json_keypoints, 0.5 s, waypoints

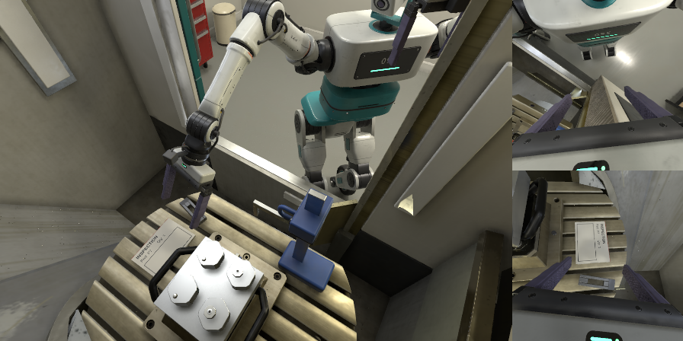R 465 -712 72, 31 -42 -85, -81 -58 -1, 124. L 303 -37 354, 0 0 -100, 0 100 0, 128. Camera 866 -551 732, -60 9 -80, 18 98 -2
{"right": {"points": [428.3, -662.1, 174.9, 523.6, -670.6, 72.7, 406.2, -754.3, 71.9]}, "left": {"points": [303.3, -36.7, 473.9, 303.1, 37.4, 353.9, 303.2, -110.6, 353.9]}}

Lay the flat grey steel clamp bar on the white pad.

{"right": {"points": [405.5, -641.0, 173.7, 498.6, -650.2, 69.5, 378.9, -730.7, 69.6]}, "left": {"points": [302.8, -36.9, 474.0, 302.8, 37.0, 354.0, 302.9, -111.0, 354.1]}}
